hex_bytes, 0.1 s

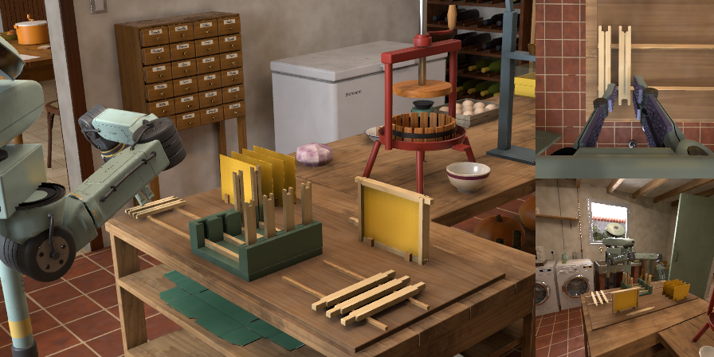R -376 682 1985, 33 91 26, 63 0 -78, 27. Base. Camera 1583, -2 31 95, 100 5 0

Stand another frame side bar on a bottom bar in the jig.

7EA80182E800800800C75800800800
